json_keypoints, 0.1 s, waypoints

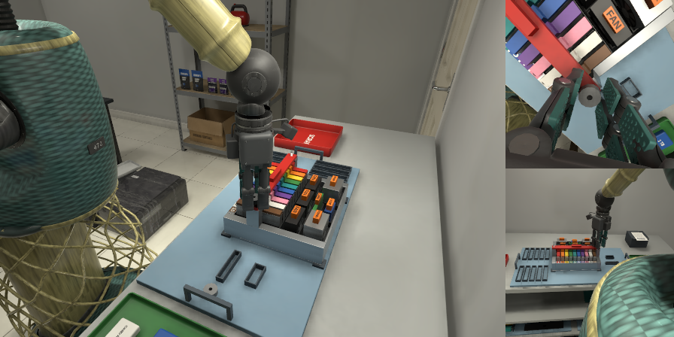R 658 -121 1014, 0 0 -100, 39 -92 0, 28. Base. Camera 784 -606 1372, -22 83 -51, 97 25 -1
{"arm": {"points": [658.0, -121.6, 1134.0, 648.3, -99.2, 1014.1, 667.1, -143.7, 1014.0]}, "base": [0.0, 0.0, 0.000]}

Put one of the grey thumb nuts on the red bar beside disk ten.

{"arm": {"points": [658.3, -120.5, 1133.9, 647.3, -97.1, 1013.8, 668.3, -145.3, 1014.0]}, "base": [0.8, 0.0, 0.000]}
